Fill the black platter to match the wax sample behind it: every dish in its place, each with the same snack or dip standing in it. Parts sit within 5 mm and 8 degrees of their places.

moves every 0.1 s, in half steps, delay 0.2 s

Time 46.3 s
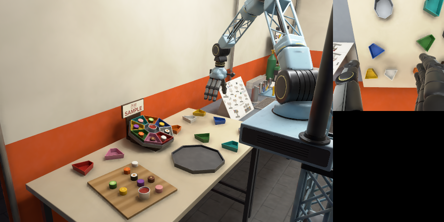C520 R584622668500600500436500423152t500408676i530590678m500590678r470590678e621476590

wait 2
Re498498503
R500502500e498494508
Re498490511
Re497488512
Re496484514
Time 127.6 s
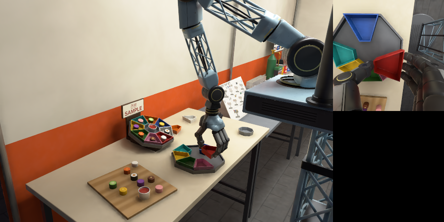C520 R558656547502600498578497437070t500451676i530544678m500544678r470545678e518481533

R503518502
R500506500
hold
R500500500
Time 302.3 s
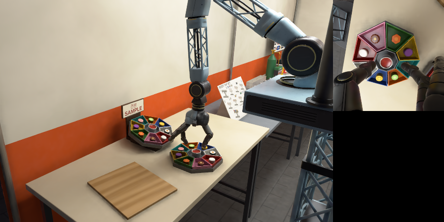C520 R537651556497600501406497534075t500450676i530622659m500549678r470622660e538465557

R480474467500514500500t500487500i500501499m500512500
R481476470500514500500t500487500m500512500
R481478473500512500500t500487500m500511500
R488486481498508499500t500489500m500511500r500503497
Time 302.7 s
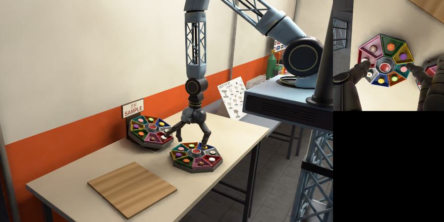C520 R532645549497600501410496544104t500436676i530624657m500563678r470622660e537460547

R492492490498504499500t500489500m500511500
R497496498500502500500t500491501m500512500
Rt500487500m500512500
Rt500489501m500511500r500503497
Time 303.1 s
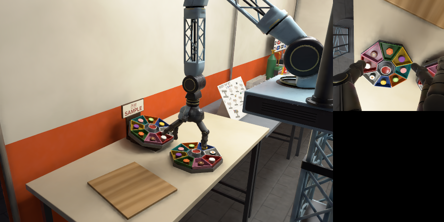C520 R530643545497600501413497549128t500424676i530625657m500575679r470621660e538458544

Rt500493501
Rt500496500m500503500
Rt500496499r500503497
hold
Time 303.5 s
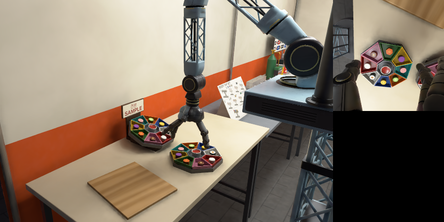C520 R530643545497600501413497549152t500411677i530625657m500590678r470620661e538458543

Rr500503497
Rr500503497
Rr500506494
R498498499
R497496493
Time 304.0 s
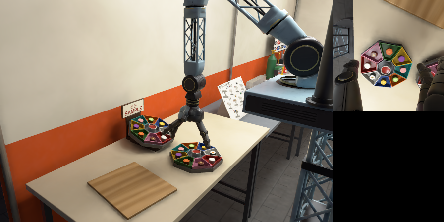C520 R530643545497600501413497549152t500407676i530625657m500590678r470618663e538458543

R494492487500498500500
R486482473500496500500
R479472462500494500500
R474466450500494500500
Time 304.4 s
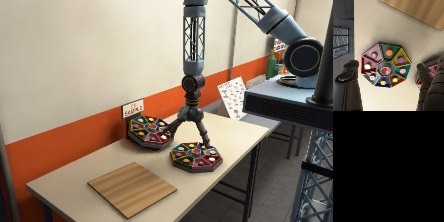C520 R528640542497600501412497548152t500407676i530625657m500590678r470619662e538456540

R472462441500492500500
R470462438500492500500
R467462438500492500500
R465464437500492500500
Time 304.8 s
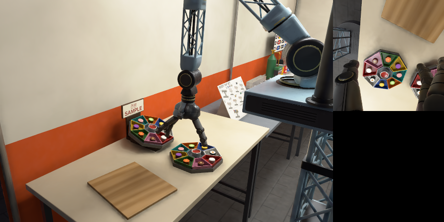C520 R522632530497600501410497543152t500407676i530625657m500590678r470619662e540449525

R465464437501492498500
R467464438501492498500
R467462438500492500500
R469466447500494500500
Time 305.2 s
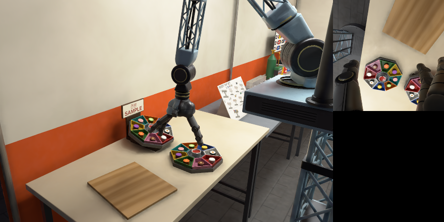C520 R515625518497600501408497538152t500407676i530625657m500590678r470619662e542444512

R473470456500494500500
R481478470
R490486482500498500500
R495492492
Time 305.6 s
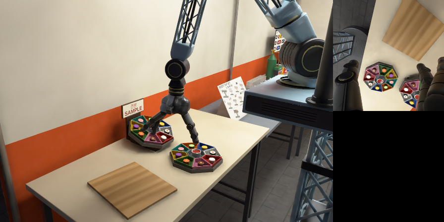C520 R509618506497600502406497534152t500407676i530625657m500590678r470619662e548439497

hold
hold
hold
hold
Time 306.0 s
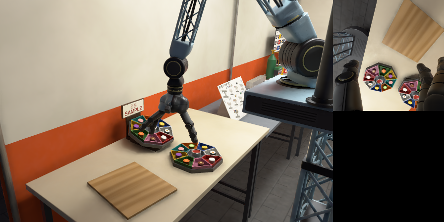C520 R508617505497600502406497534152t500407676i530625657m500590678r470619662e548439496

hold
hold
hold
hold
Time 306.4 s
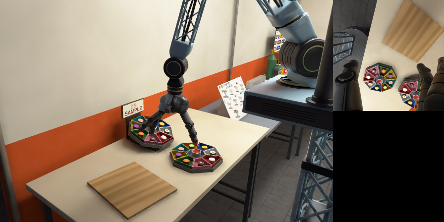C520 R508617505497600501406497534152t500407676i530625657m500590678r470619662e548439496

hold
hold
hold
hold
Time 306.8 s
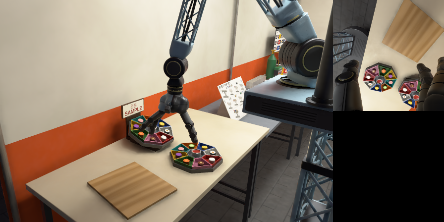C520 R508617505497600501406497534152t500407676i530625657m500590678r470619662e548439496

done
